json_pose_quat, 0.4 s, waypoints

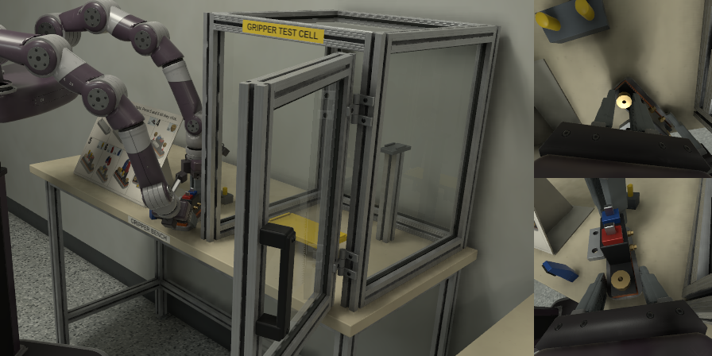R 500 1 21, 7 78 -62, 100 -9 0, 58. L 510 118 54, -1 0 -100, 51 -86 -1, 28. Base. Camera 965 -1600 711, -13 94 -32, 99 16 4
{"right": {"position": [0.500, 0.001, 0.021], "rotation": [0.295, -0.665, -0.606, -0.323], "gripper": 0.058}, "left": {"position": [0.510, 0.118, 0.054], "rotation": [0.003, -0.965, -0.263, 0.003], "gripper": 0.028}, "base": [0.000, 0.000, 0.000]}

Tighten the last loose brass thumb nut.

{"right": {"position": [0.499, 0.002, 0.021], "rotation": [0.295, -0.664, -0.607, -0.321], "gripper": 0.040}, "left": {"position": [0.510, 0.118, 0.066], "rotation": [0.005, -0.837, -0.546, 0.002]}}
